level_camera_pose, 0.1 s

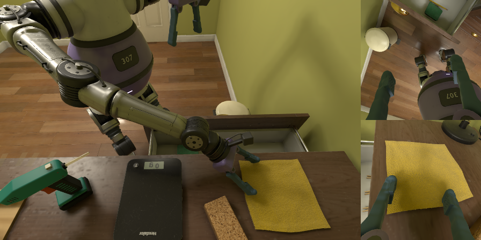R 191 479 186, 77 56 -30, -36 0 -93, 84. L 10 239 535, 0 100 0, -70 0 -71, 100. Camera 710, -2 77 63, 100 3 0
R548620297577556470464500407084 L502560384500600500430500429100

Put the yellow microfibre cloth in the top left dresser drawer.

hold
